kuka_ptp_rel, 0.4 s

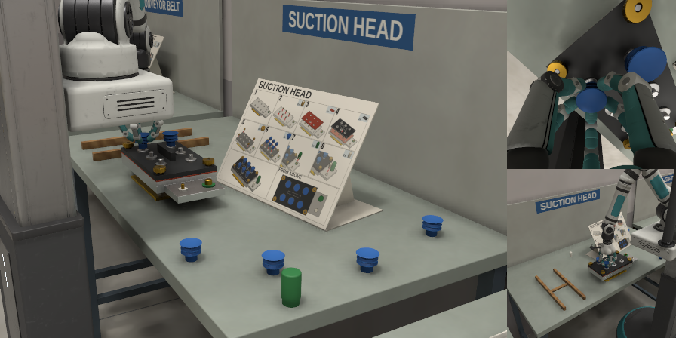R joints -57 28 133 0 19 151, 259 314 125, 0 0 -100, -7 -100 0, 35, tips 0 -26 146, 25 -9 146, 15 20 146, -15 20 147, -25 -8 146. Torso joints 783. Base. Camera -300 -1115 526, 51 80 -31, 84 -54 0

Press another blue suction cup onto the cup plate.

PTP_REL {A1 0.03, A2 0.40, A3 0.02, A4 0.34, A5 -0.53, A6 3.71}
GRIP(20.6)
